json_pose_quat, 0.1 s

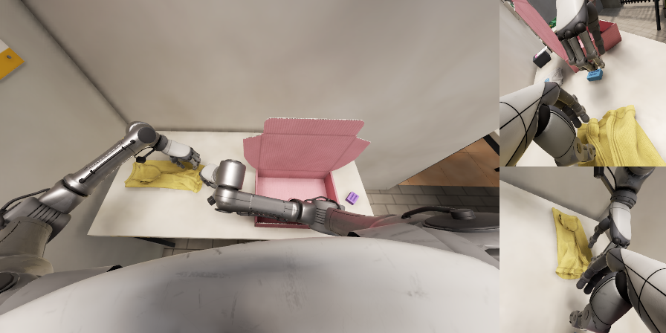R 419 101 102, 0 0 -100, 73 69 0, 36, tips 14 25 134, 25 76 135, 7 77 135, -11 77 131. L 540 217 81, 0 1 -100, 11 99 1, 35, tips 14 -25 134, 25 -76 135, 6 -77 135, -11 -77 131. Base. Camera 122 -7 724, 51 -7 -86, -13 -99 0
{"right": {"position": [0.419, 0.101, 0.102], "rotation": [0.001, 0.395, 0.919, -0.001], "gripper": 0.036, "thumb": [0.014, 0.025, 0.134], "index": [0.025, 0.076, 0.135], "middle": [0.007, 0.077, 0.135], "ring": [-0.011, 0.077, 0.131]}, "left": {"position": [0.540, 0.217, 0.081], "rotation": [0.001, -0.053, -0.999, -0.007], "gripper": 0.035, "thumb": [0.014, -0.025, 0.134], "index": [0.025, -0.076, 0.135], "middle": [0.006, -0.077, 0.135], "ring": [-0.011, -0.077, 0.131]}, "base": [0.000, 0.000, 0.000]}

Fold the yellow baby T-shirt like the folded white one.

{"right": {"position": [0.430, 0.133, 0.094], "rotation": [0.001, 0.379, 0.925, -0.002], "thumb": [0.014, 0.024, 0.133], "ring": [-0.011, 0.078, 0.131]}, "left": {"position": [0.550, 0.226, 0.082], "rotation": [0.001, -0.044, -0.999, -0.007], "gripper": 0.036}}
